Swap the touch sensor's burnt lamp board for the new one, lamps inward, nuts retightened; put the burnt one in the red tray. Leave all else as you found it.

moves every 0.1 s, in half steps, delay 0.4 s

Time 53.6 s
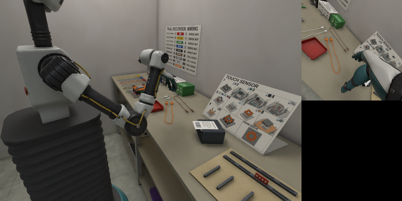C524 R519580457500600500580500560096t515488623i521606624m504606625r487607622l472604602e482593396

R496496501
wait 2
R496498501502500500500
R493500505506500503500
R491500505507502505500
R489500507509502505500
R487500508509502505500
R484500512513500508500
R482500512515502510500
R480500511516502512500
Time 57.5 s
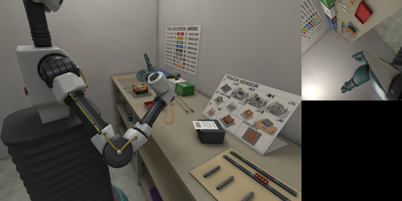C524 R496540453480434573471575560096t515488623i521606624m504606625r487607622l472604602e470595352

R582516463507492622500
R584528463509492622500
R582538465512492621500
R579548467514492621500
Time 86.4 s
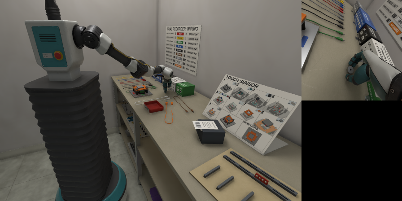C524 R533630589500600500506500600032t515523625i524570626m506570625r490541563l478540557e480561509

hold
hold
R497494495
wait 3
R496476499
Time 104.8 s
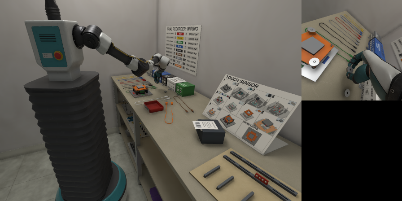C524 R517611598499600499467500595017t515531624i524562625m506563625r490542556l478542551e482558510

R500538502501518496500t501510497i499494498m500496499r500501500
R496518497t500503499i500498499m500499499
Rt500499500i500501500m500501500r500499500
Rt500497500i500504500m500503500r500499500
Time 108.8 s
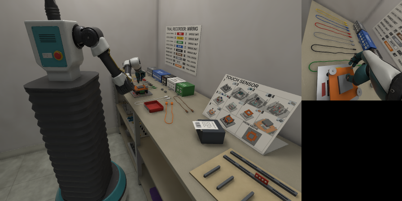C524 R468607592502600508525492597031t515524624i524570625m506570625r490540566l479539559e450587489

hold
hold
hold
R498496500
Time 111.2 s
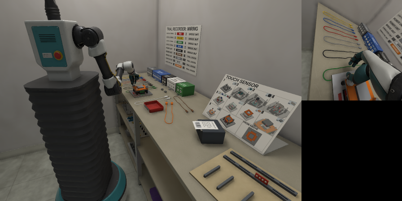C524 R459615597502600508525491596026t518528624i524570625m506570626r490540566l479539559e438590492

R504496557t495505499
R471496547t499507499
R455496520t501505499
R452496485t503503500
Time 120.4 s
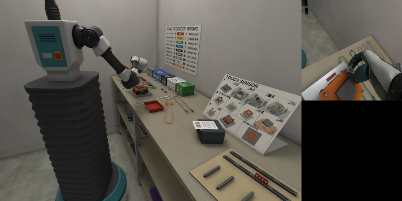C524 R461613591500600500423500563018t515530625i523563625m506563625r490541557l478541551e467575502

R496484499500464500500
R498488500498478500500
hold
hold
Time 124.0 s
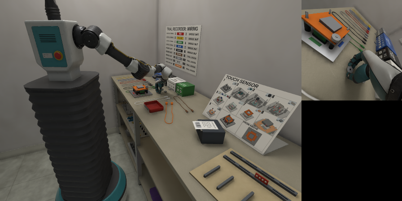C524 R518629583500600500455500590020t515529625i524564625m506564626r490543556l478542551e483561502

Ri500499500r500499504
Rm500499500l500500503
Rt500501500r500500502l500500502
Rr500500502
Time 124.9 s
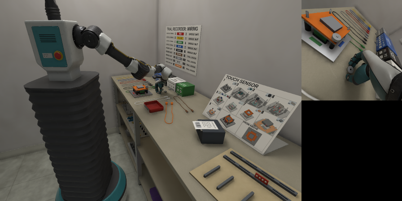C524 R518630583500600500455500589031t515524625i524570625m506570626r490541564l478540559e482561502

R491432495502532500500
R483428492504548501500
R471434492506552501500
R457448492506548501500
R448458493504546503500
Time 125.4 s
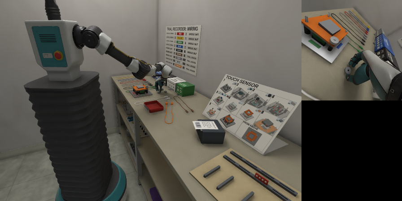C524 R518625583500600500457500591031t515524625i524570625m506570626r490541566l479540559e485559499

R444464494504546503500
R438476494504550501500
R431490490506552501500
R429496490506552499500
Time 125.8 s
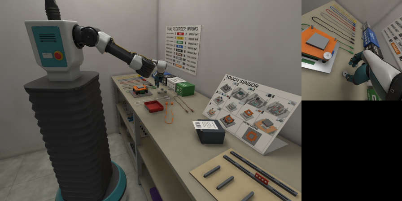C524 R513612582501600503489497599031t515524625i524570625m506570626r490541566l479540559e492551481

R435496491504546499500
R448496495504538499500
R470498498
R490498501500508500500
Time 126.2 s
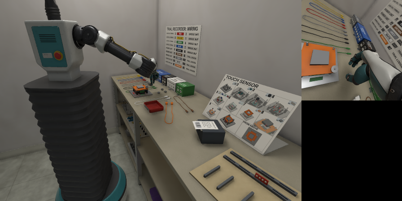C524 R500608580502600506526493596031t515524625i524570625m506570626r490541566l479540559e488556472

hold
hold
R498498500
hold
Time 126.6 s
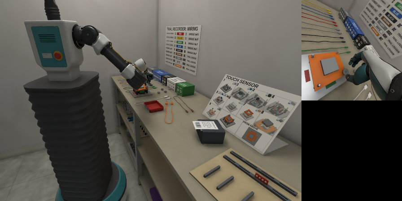C524 R491608579504600508546491588031t515524625i524570625m506570626r490541566l479540559e479567472

R496502501
R496512501
R498522502
R498528502
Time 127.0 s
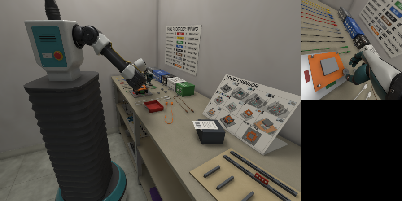C524 R492608579504600508546491588031t515524625i524570625m506570626r490541566l479540559e479567472

R497526504
R497520504
R507514507
R527506510
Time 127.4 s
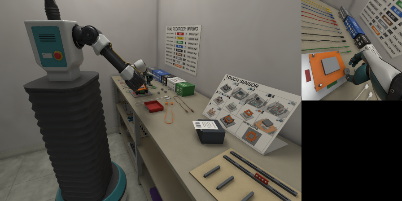C524 R491611579504600508546491588031t515524625i524570625m506570626r490541566l479540559e476571473

R542500520
R535496537t501502499
R513496552
R481498548t502504499
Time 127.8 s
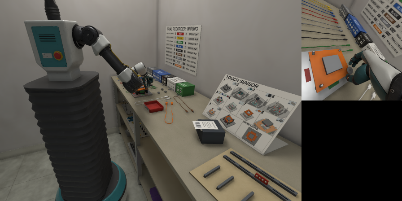C524 R492615580504600508546491588032t515523625i524570625m506570626r490541566l479540559e474573474

R459496531t504504500
R448496497t505502500
R456498466t505498501
R483498447t503497501
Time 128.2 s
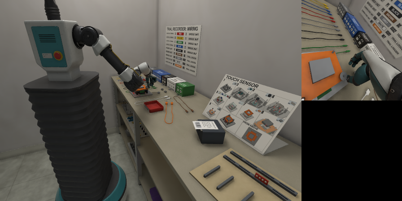C524 R499615585504600508546492588034t512521624i524570625m506570626r490541566l479540559e473574480

R511500449t500494501
R536498473t497495501
R546500502t493496500
R540498534t492501500
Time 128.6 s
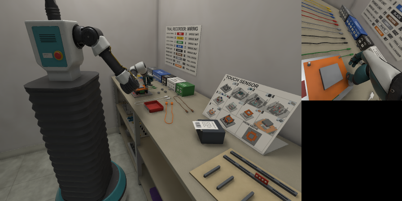C524 R490615585504600508546491588027t518528624i524570625m506570626r490541566l479540559e469577478

R515496553t494506499
R483496552t498508499
R459496531t502506499
R448496497t505504500
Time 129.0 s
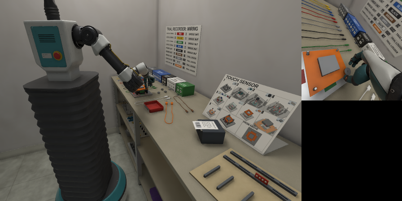C524 R496615580504600508546491588037t519517625i524570625m506570626r490541566l479540559e475572475

R456496466t506499501
R481500447t505495502
R511500449t502491502
R536500471t498489502
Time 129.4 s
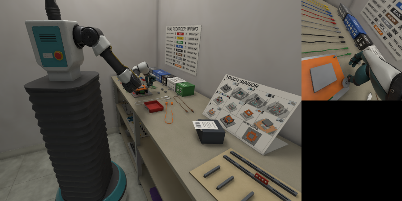C524 R494615589504600508546491588027t510528623i524570625m506570626r490541566l479540559e468578484

R549500499t493491501
R542500532t491498500
R519498553t493505499
R483496552t497507499
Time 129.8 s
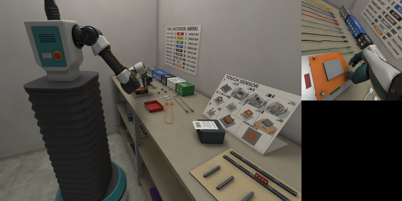C524 R491615582504600508546491588026t522529624i524570625m506570626r490541566l479540559e471575476

R457494530t501507499
R446494497t505506500
R454498467t508500501
R481502447t508494502
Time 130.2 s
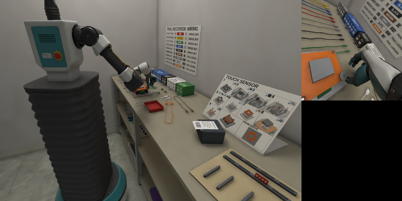C524 R499615586504600508546492588037t510518625i524570625m506570626r490541566l479540559e471575483

R511502447t504489502
R537500469t498488502
R548500501t493491501
R540500534t492497500
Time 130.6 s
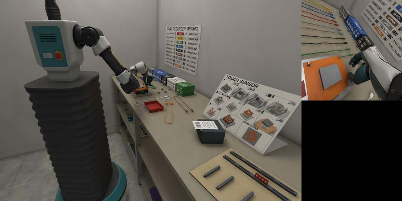C524 R491614587504600508546491588021t513533622i524570625m506570626r490541566l479540559e468578481

R517498553t493504499
R483496550t497508499
R459494533500500498500t502509499
R446494499t507508500
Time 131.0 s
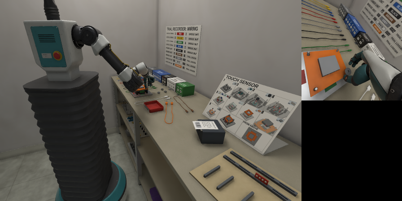C524 R496615581504600508546491588038t520516625i524570625m506570626r490541566l479540559e475572475

R454498469t511501501
R479502447t509495502
R503502446t505490502
R511500463t499489502
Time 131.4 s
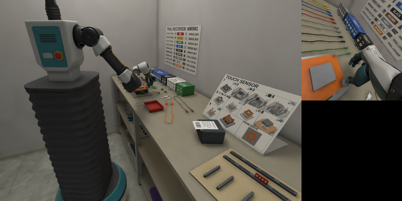C524 R496615589504600508546491589030t505524623i524570625m506570626r490541566l479540559e469577484

R508500485t495491502
Rt495496501
Rt497501500
Rt498503499
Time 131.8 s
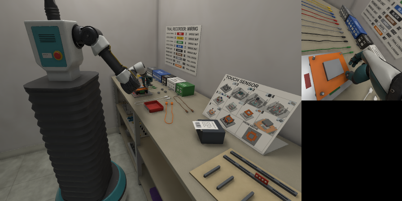C524 R491615581504600508546491588028t522526624i524570625m506570626r490541566l479540559e472574474

hold
hold
R496498501
hold
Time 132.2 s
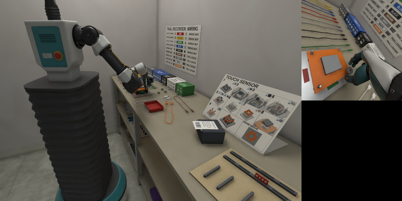C524 R492615580504600508546491588034t516521625i524570625m506570626r490541566l479540559e473573474

hold
R498496502
hold
hold
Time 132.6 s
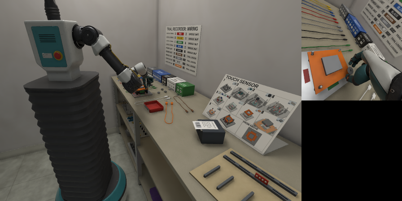C524 R492615580504600508546491588032t515523624i524570625m506570626r490541566l479540559e472574474

R514498504
R535498509
R541496526
R530498547t498506500
R501498555t499509500
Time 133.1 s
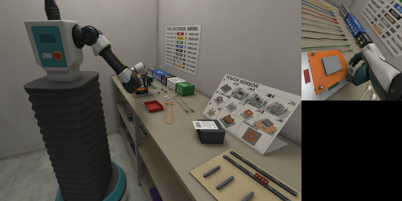C524 R492615580504600508546491588032t515523624i524570625m506570626r490541566l479540559e472574474

R469496546t503510500
R451496516t506507499
R446498480t506502500
R470498455t502498500
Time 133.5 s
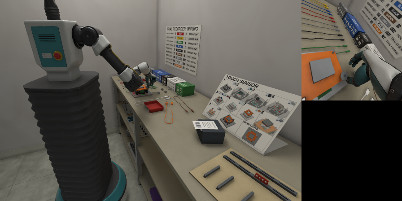C524 R498615586504600507546492588034t510521625i524570625m506570626r490541566l479540559e472575482

R497496447t500496500
R527496463t498495500
R546498488t495495500
R546500520t493498500
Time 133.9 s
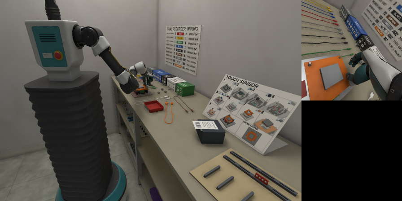C524 R490615587504600508546491588026t516528624i524570625m506570626r490541566l479540559e467578483

R532498547t494504500
R499496554t497507500
R469494546t502509500
R451496516t504506500
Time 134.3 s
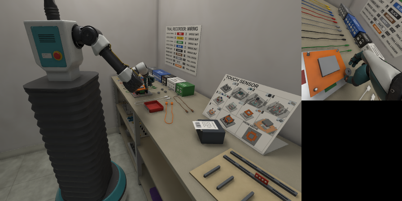C524 R496615581504600508546491588038t517517625i524570625m506570626r490541566l479540559e474573475

R450496481t505501500
R472498454t503499500
R497498445t501497500
R510496459494500503500t500497500
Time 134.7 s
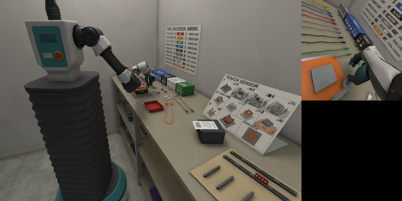C524 R494615589504600507546491588028t512527624i524570625m506570626r490541566l479540559e467578485

R507494477485500508500t497498500
R501492496487500508500t498499500
hold
R495496503498498502500
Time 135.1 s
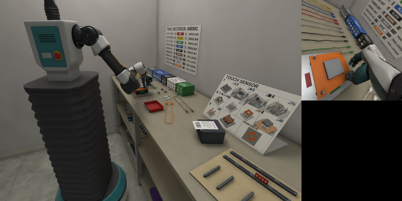C524 R491614581505600507546491588030t518525624i524570625m506570626r490541566l479540559e469576477

Rt500502500i500498500m500497500
Rt500505500i500495500m500494500
hold
Rt500504500i500495500m500494500
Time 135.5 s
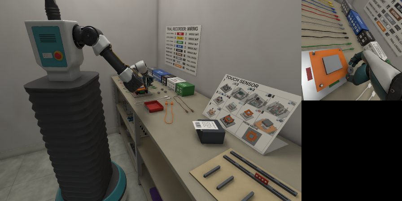C524 R491614579500600500546500589031t515524624i524570625m506570626r490541566l479540559e474573477

Rt500501500i500495500m500494500
Rt500499500i500495500m500499499
Ri500495500m500500499
Ri500495500
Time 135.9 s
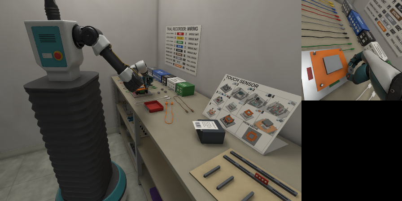C524 R491614579500600500546500589021t515528624i524565625m506564626r490541566l479540559e474573477

Rt500503500i500499500m500498500
Rt500508499i499498499m500496499r500500499l500500499
Rt500509498r500500497l500500497
R498498500500472500500t501509497i499496498m500496498
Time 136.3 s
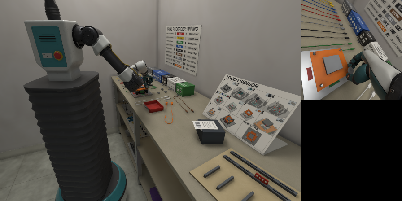C524 R491614579500600500546500589020t515526625i524560626m506563625r490541566l479540559e474573477

R498498500500432500500t501510497i499495498m500495498r500500497
R500498500500410500500t501510497r500500497l501501498
R500496500500412500500t501512497i499495498m499494498l501501498
R500496500500418500500t500513497i499494498r500500497l500501498
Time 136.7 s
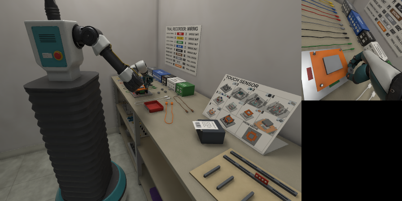C524 R491614579500600500541500591018t515528624i523560625m507563626r490541563l479540557e475571476

R500496502500426500500t500514497i499493498m499493498l500500498
R500494502502440500500m500493497r500501497l500500498
R500494502502450500500t499513496l500501498
R500492502500456500500r500501498l500501498
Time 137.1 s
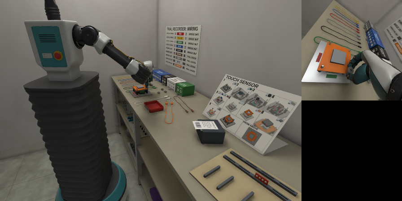C524 R491614579500600499482501598017t516529624i523560625m506562625r490541560l479541555e488557477

R500490502500456500500
R500488502500458500500
R500486502500456500500r500501499
R500484502500456500500
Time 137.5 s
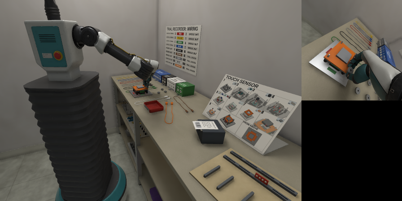C524 R491614579501600500448500585017t516529624i524560625m506562625r490541557l478541552e490555482

R500482502500456500500
R498480502500458500500
R498482502500464500500
R496488501500478500500t499511497i499494498m500494497r500501500
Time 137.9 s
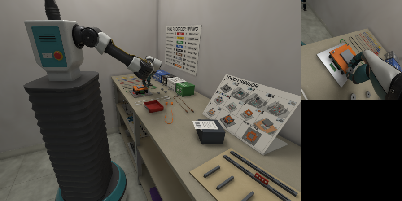C524 R491612579500600500428500569017t516529624i524560625m506562625r490542556l478541551e489557487

Rt499509498i499496499m500495498
hold
R498496498500500500500
hold
